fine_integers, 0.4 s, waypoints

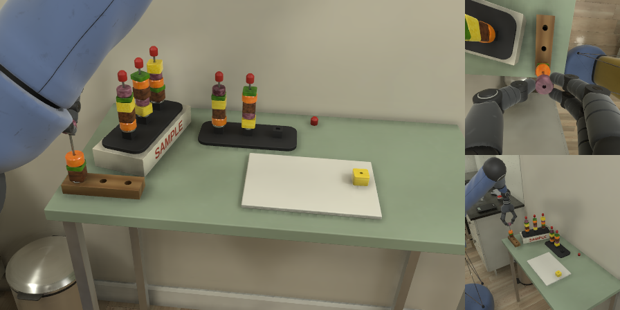R 536 -228 169, -2 1 -100, -100 9 2, 22, tips 0 -23 176, 15 21 177, -15 23 177. Base. Camera -336 -565 674, 83 0 -56, 1 -100 1
53589,-22805,16896,21061,-23150,-327,2205,0,-2255,17579,1517,2147,17741,-1517,2253,17740,0,0,0

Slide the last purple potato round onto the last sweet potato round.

53643,-22854,11517,21059,-23156,-323,706,0,-1472,17336,1517,1579,17629,-1517,1697,17606,-5,6,0
